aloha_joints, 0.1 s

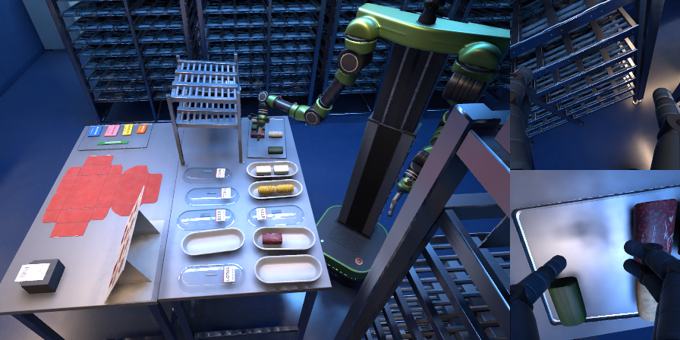R joints 93 16 75 37 -107 58, 133 -696 94, 6 -13 -99, -85 -53 2, 63, tips 0 -41 145, 12 39 147, -12 39 147. L joints -6 -43 141 11 -45 81, 379 248 264, 73 46 -51, 32 -88 -35, 126, tips 0 75 145, 12 -74 147, -12 -74 147. Torso joints 773. Base. Camera 1411 204 1289, -58 -42 -69, -59 81 0
[-0.108, -0.759, 2.453, 0.185, -0.794, 1.415, 1.00, 0.000, 0.075, 0.145, 0.012, -0.074, 0.147, -0.012, -0.074, 0.147, 1.615, 0.281, 1.317, 0.652, -1.864, 1.020, 0.50, 0.000, -0.041, 0.145, 0.012, 0.039, 0.147, -0.012, 0.039, 0.147, 0.773, 0.000, 0.000, 0.000]

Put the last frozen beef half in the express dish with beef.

[-0.109, -0.758, 2.453, 0.183, -0.794, 1.418, 1.00, 0.000, 0.075, 0.145, 0.012, -0.074, 0.147, -0.012, -0.074, 0.147, 1.691, 0.447, 1.071, 0.613, -1.836, 0.911, 0.51, 0.000, -0.041, 0.145, 0.012, 0.039, 0.147, -0.012, 0.039, 0.147, 0.773, 0.000, 0.000, 0.000]
